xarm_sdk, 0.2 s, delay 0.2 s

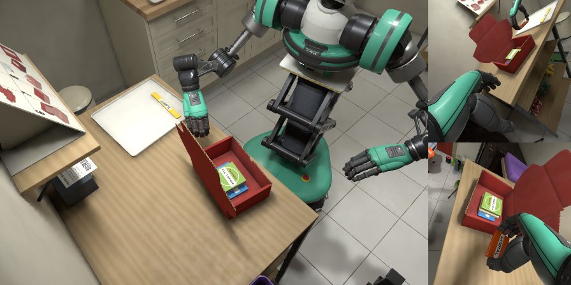R 541 -183 945, -2 -1 -100, 62 79 -2, 60, tips 16 10 125, 21 85 126, 4 85 125, -13 85 122, -27 82 109. L 433 333 988, 17 -18 -97, -62 75 -25, 83, tips 15 2 124, 21 -96 126, 4 -95 126, -12 -96 121, -28 -97 106. Base. Camera 1070 293 1785, -47 -38 -80, -60 80 -3
right.set_servo_cartesian([541.1, -183.4, 944.5, -178.9, -0.6, 142.0])
right.set_gripper_position(535)
right.move_thumb(15.8, 9.8, 124.6)
right.move_index(21.2, 85.0, 125.6)
right.move_middle(3.7, 85.5, 125.5)
right.move_ring(-12.7, 85.0, 122.0)
right.move_little(-27.3, 82.3, 109.0)
left.set_servo_cartesian([432.8, 333.3, 987.6, -165.5, 0.7, -140.3])
left.set_gripper_position(738)
left.move_thumb(14.7, 2.5, 124.3)
left.move_index(20.8, -96.3, 125.6)
left.move_middle(3.9, -95.4, 125.7)
left.move_ring(-12.2, -95.9, 121.1)
left.move_little(-27.5, -97.2, 106.0)
base.move(0.0, 0.0, 0.0)

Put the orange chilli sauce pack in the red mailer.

right.set_servo_cartesian([577.1, -85.1, 945.6, -179.5, -0.7, 156.1])
right.set_gripper_position(405)
right.move_thumb(15.8, 23.6, 123.4)
right.move_index(21.1, 76.5, 125.5)
right.move_middle(3.8, 82.0, 125.2)
right.move_ring(-12.6, 82.8, 122.0)
right.move_little(-27.4, 82.1, 109.0)
left.set_servo_cartesian([432.7, 333.3, 987.6, -165.5, 0.7, -140.3])
left.set_gripper_position(739)
left.move_thumb(14.8, 2.7, 124.3)
left.move_index(20.7, -95.8, 125.6)
left.move_ring(-12.1, -96.0, 121.1)
left.move_little(-27.5, -97.4, 106.0)
base.move(0.0, -0.1, 0.0)
